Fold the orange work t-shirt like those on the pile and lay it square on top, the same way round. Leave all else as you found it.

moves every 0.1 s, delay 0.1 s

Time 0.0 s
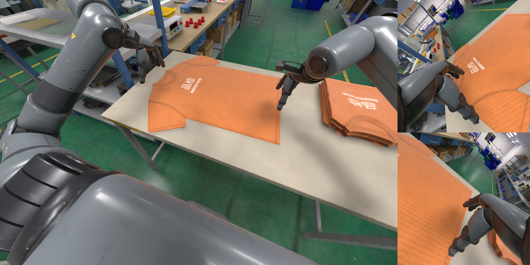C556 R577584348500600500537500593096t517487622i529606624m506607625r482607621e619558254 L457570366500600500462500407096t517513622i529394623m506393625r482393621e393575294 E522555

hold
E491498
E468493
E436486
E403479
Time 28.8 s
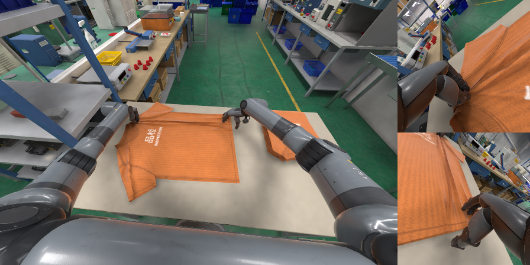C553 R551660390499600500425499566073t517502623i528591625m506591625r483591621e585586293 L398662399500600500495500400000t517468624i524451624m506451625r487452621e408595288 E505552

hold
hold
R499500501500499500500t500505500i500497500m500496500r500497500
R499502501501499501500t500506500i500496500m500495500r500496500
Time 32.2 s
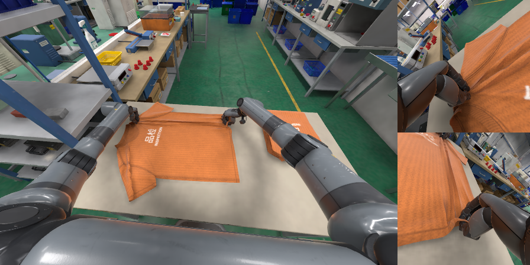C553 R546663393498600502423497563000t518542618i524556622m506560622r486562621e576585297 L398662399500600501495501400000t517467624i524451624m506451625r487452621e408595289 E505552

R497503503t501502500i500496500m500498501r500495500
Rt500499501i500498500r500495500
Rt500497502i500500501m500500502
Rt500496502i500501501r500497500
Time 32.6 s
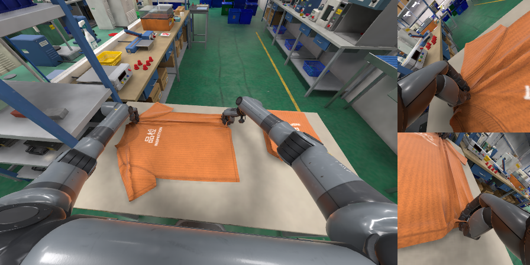C553 R545663394498600502423497563000t517539621i524553622m506557623r487555621e573584298 L398662399500600501495501400000t517467624i524451624m506451625r487452621e408595289 E505552

hold
R499504501t501506498i500497499m500499500r500498500
R496504503t502517494i499492497m500496499r500498500
R494503505t503522491i499489496m500495498
R492503506t503522491r500499500
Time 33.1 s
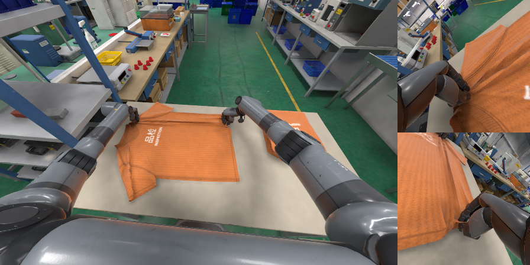C552 R545663395498600502423497563000t517538621i524551622m506554622r487552621e571584299 L398662399500600501495501400000t517467624i524451624m506451625r487452621e408595289 E505552

R493503505t504522490i499488495m500495498r500499500
Rt504522490r500498500
Ri499488495m500495498
Rt504522490
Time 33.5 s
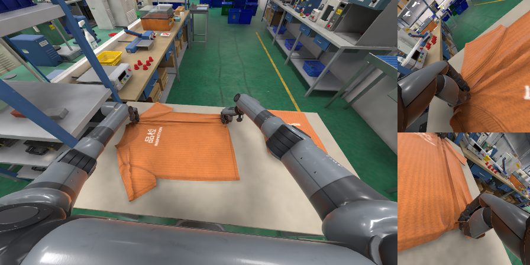C553 R543663397498600502423497563000t516540621i524551623m506553622r487550621e564581302 L398662399500600501495501400000t517467624i524451624m506451625r487452621e408595289 E505552

Rm500495498r500499500
Rt505523490i499488494
Rm500494498r500499500
hold
Ri499487495r500499500
Rt505523490
Ri499487494r500499500e487495503
Rt505524489i499487493m500494497r500498500
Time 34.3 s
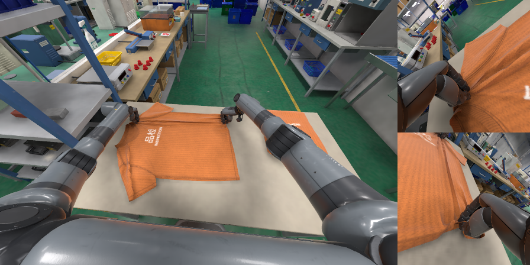C553 R543662397498600502423497563000t515540622i524549623m506552623r487549621e564581302 L398662399500600501495501400000t517467624i524451624m506451625r487452621e408595289 E505552

R500502502t505525489i499487494e503501498 L499503499
R501496503501500499500e529512491 L499498499500500500500
R501491498502500499500m500493497e546516484 L499492499501500500500
R501486493502500499500i499485493 L500485500502500500500
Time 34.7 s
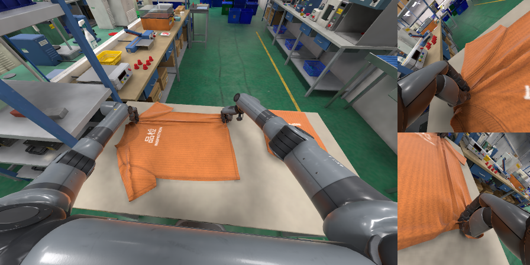C553 R544661397499600503423497563000t515541622i524550624m506552623r487547621e566581300 L398661398500600501495501400000t517467624i524451624m506451625r487452621e408595287 E505552

R501483492503500499500 L500481500502500500500
R501480494504500499500 L500479500502500500500
R501479497503500499500 L501478501503500500500
R502477499503500500500 L502477501503500500500
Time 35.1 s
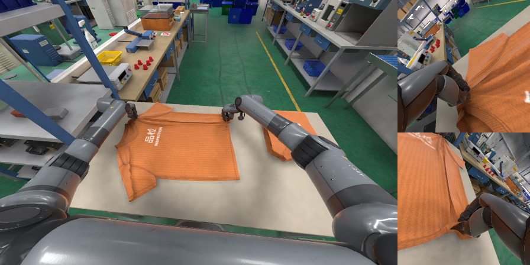C553 R544653394501600508423496563000t515541622i524550624m506552623r487547621e582584294 L398653399500600504495504400000t517467623i524452624m506451625r487452621e404595285 E505552

R504476499504500500500 L503477499504500500500
R504475499504500500500 L502474499505500500500
R503472499504500500500 L502473499504500499500
R503471500504500500500e515490496 L504472502504501499500
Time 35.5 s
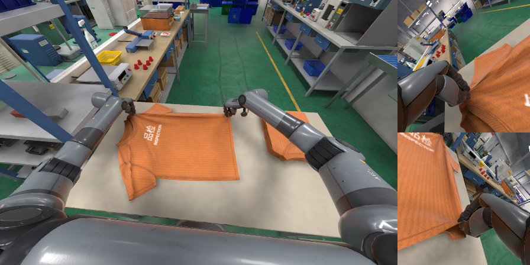C553 R545643394501599513423493563000t515541622i524550624m506552623r487547621e590583291 L399642399500599510495510401000t517467623i524452624m506451625r487452621e400594281 E505552

R504472500503500500500e514489496 L504473504504501500500
R505473499503500500500e514490495 L505474504504500500500
R506472499504500500500 L505474505505500499500
R506471499504500499500t505524489 L506475504505500499500
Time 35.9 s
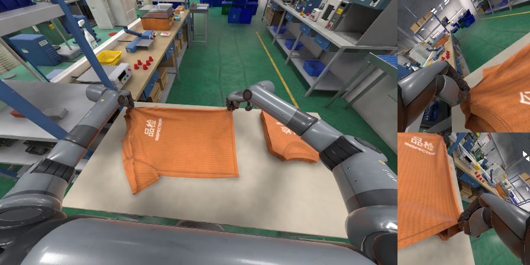C553 R547630394502598519423489563000t515541622i524550624m506552623r487547621e597578289 L401630400501599516495516401000t517467623i524452624m506451625r487452621e398593279 E505552

R506473499504500499500 L507476503504500500500
R507475500504500500500 L507477503504501500500
R508477500503500500500 L506478503504501499500
R508478501503500500500m500492497 L506479503504500499500
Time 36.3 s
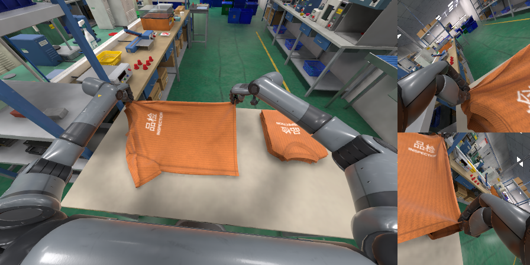C553 R550619394502597525423486562000t515541622i524550624m506552623r487547621e602575287 L404620402502597523494523403000t517466623i524452624m506451625r487452621e397592279 E505552

R507479501503500500500 L506480502504500500500
R505482502502500500500 L505481501503500500500
R504483502502500500500t505525488i499484493 L505483501503500500500
R504485502502500500500 L505485502503501500500
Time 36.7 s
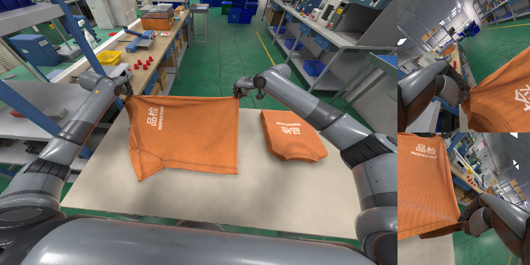C553 R553610395502596528423484561000t515541622i524550624m506551624r487547621e604572286 L407611403502596528495528404000t517466623i524452624m506451625r487452621e396591279 E505552

R504487501502500500500 L505488503
R503493501m500492496 L503493502501500500500
hold
R500500500
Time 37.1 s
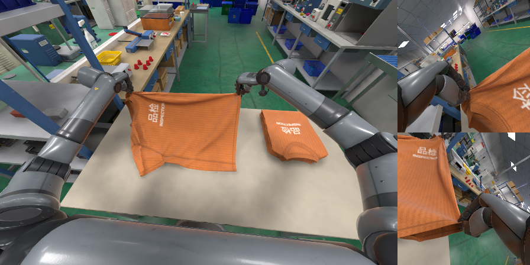C553 R554606396502595530423483561000t515541622i524549624m506551624r487547621e605570285 L408607404502595530494530405000t517466623i524452624m506451625r487452621e396590280 E505552

hold
hold
hold
hold
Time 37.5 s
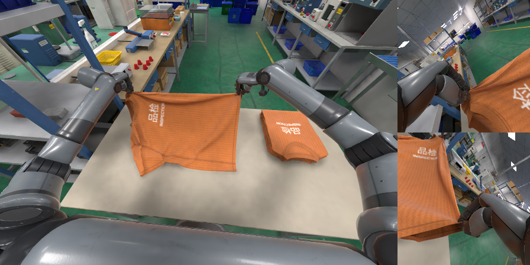C553 R554606396502595530423483561000t515541622i524549624m506551624r487547621e605570285 L408607404502595530494530405000t517466623i524452624m506451625r487452621e396590280 E505552

hold
hold
hold
hold
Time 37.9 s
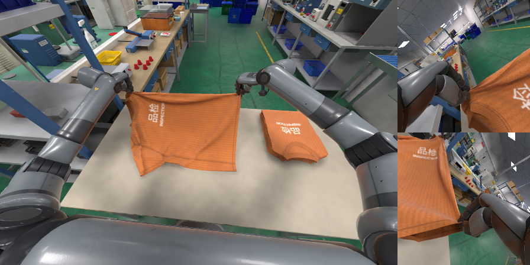C553 R554606396502595530423483561000t515541622i524549624m506551624r487547621e605570285 L408607404502595530494530405000t517466623i524452624m506451625r487452621e396590280 E505552

hold
R501494499501500500500 L500493499501500500500
R503488499502500500500 L501487499502500500500
R504485500503501500500 L502484499502500500500
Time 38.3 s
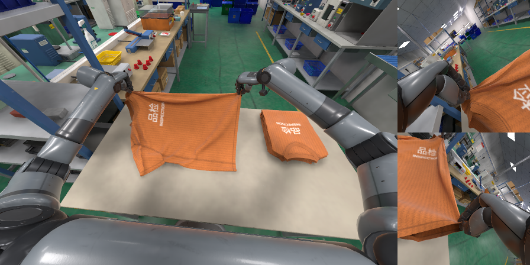C553 R554604395502595531423482561000t515541622i524549624m506551624r487547621e606570285 L408605404502595531494531405000t517466623i524452624m506451625r487452621e396590279 E505552

R504484500503501500500 L503483499503500500500
R504483500503501500500 L504481501503500500500
R503481500503501500500 L505481502503500500500
R504480501503501500500 L506479502503501500500
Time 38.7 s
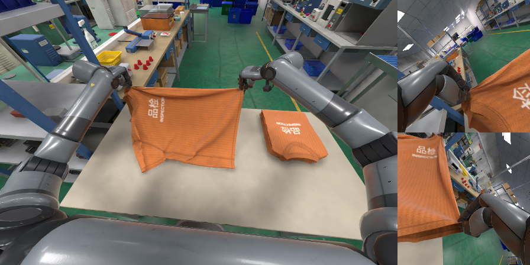C553 R556597396503593535423479561000t515541622i524549624m506551624r487547621e607568284 L410598404502594535494535406000t517466623i524452624m506451625r487452621e396589280 E505552

R504478501504501500500 L506479502504501500500
R505478501504501500500 L505479503504500499500
R505477502504501500500e504491498 L505478504504500499500
R504477503504501500500e503491499 L505476505504500500500
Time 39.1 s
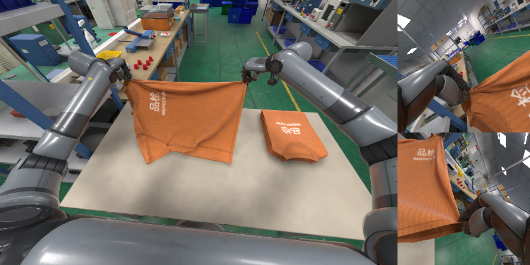C553 R558588397504591541424476561000t515541622i524549624m506551624r487547621e609566283 L412589406503592540494540409000t517466623i524452624m506451625r487452621e396588281 E505552

R504476504504501500500e502491500 L504474505504500500500
R505475504505501501500 L504474506505500500500
R507475504505501501500 L504474507505500500500
R508474505505501500500 L505475507505500500500
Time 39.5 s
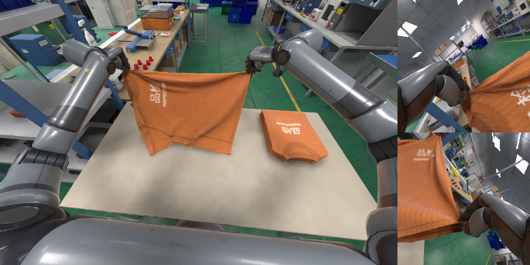C553 R560577399503588547425471560000t515541622i524549624m506551624r487547621e610562283 L414578409503589546494546411000t517466623i524452624m506451625r487452621e397585284 E505552

R508474506505501500500 L506474508505501500500
R507475507505501500500 L506474509505501499500
R507475507505502500500 L505475509505500499500
R506475507505502500500 L506476508505500500500
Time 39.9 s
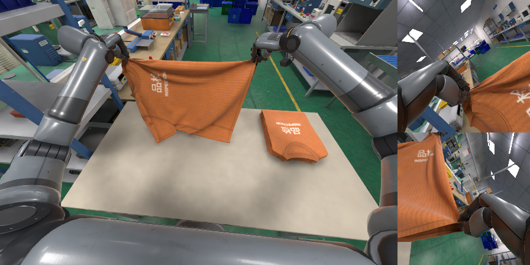C553 R563566402504585553426467559000t515541622i524549624m506551624r487547621e610559284 L416567413504585552494552415000t517466623i524452624m506451625r487452621e398582289 E505552

R507474508505501500500 L507475508505500500500
R508474508506501500500 L507476509505500500500
R508475508506502501500 L508477511506500500500
R507477510506502501500 L508478511506500500500
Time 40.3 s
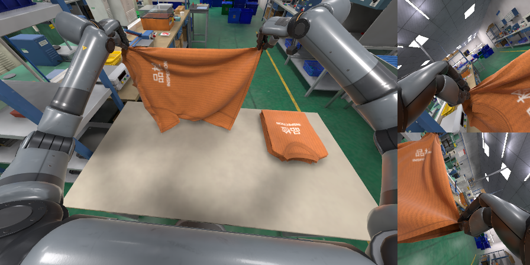C553 R566555405505580559428462558000t515541622i524549624m506551624r487547621e609556285 L419556417505581558493558419000t517466623i524452624m506451625r487452621e401579293 E505552

R507478512506501501500 L508477511506500499500
R507479513505501501500 L506478511506500499500
R506479514506501501500 L506479512506500500500
R506481513506502500500 L506480513505500500500
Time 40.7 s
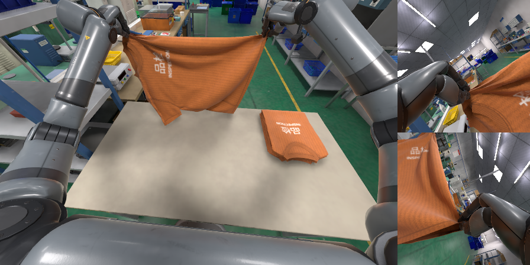C553 R569545411505575565430456556000t515541622i524549624m506551624r487547621e606554288 L422546422505576565494565424000t517466623i524452624m506451625r487452621e405575298 E505552

R507483512505502500500 L506481513505500500500
R507483511505501501500 L506482512505500500500
R506483510505501501500 L507483512505500499500
R505484511504501500500 L507484512505500499500
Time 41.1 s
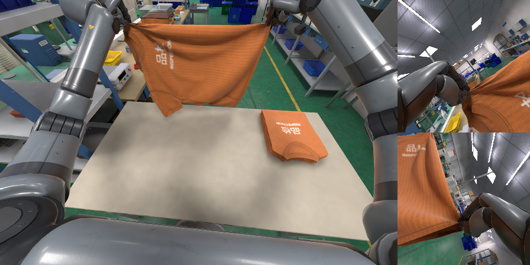C553 R572537417505570571431451554000t515541622i524549624m506551624r487547621e603551291 L425538428506571570494570429000t517466623i524452624m506450625r487452621e409571303 E505552

R505485512504501500500 L507486512504499500500
R504486511504501501500 L506488511504499500500
R503489510504501501500 L505489510504500500500
R503489509504501500500 L504489509503500500500
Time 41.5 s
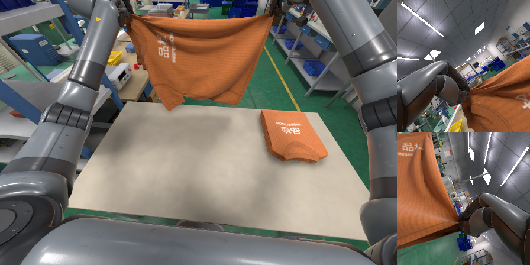C553 R574531422506566575432448552000t515541622i524549624m506551624r487547621e599548294 L428533434506567574495574433000t517466623i524452624m506450625r487452621e415567307 E505552

R502490507503501500500 L504490507503500500500
R501493504 L502494503
hold
hold
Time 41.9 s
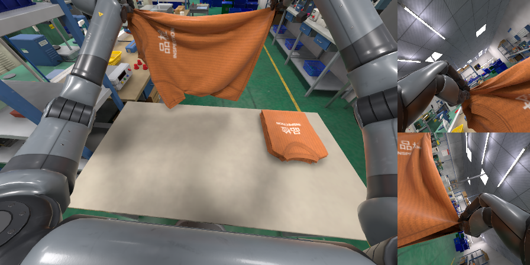C553 R575528425506564577433446551000t515541622i524549624m506551624r487547621e596546297 L429529437506565576495576436000t517466623i524452624m506450625r487452621e417565309 E505552

hold
hold
hold
hold
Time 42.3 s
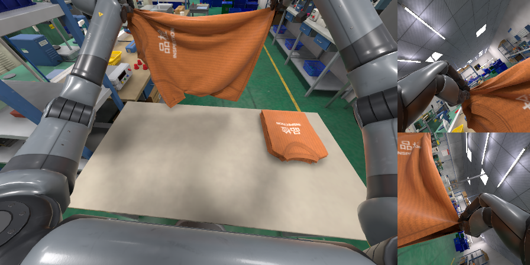C553 R574528425506564577433446551000t515541622i524549624m506551624r487547621e596546297 L429529437506564576495576436000t517466623i524452624m506450625r487452621e417565309 E505552

R501499499
hold
R500499499
hold
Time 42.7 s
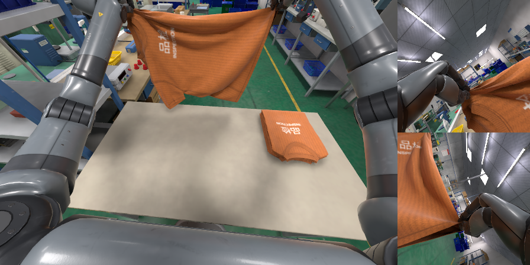C553 R575528425506564577433446551000t515541622i524549624m506551624r487547621e596546297 L429529437506564576495576436000t517466623i524452624m506450625r487452621e417565309 E505552

hold
hold
hold
R501505494499500500500 L500504495499500500500
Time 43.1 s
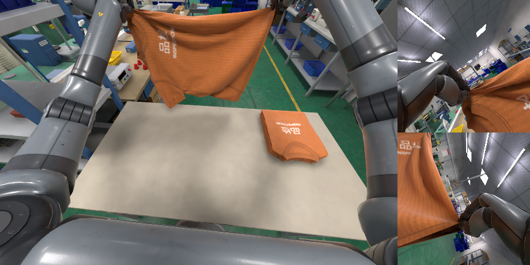C553 R575528425506564577433446551000t515541622i524549624m506551624r487547621e596546297 L429529437506564576495576436000t517466623i524452624m506450625r487452621e417565309 E505552

R502511488497500500500e514506490 L499509490497500500500
R503514485497500501500e517507488 L498513486497500500500
R503514484497500501500 L498514484497500500500e486512489
R502517483496500500500 L497517483496500500500
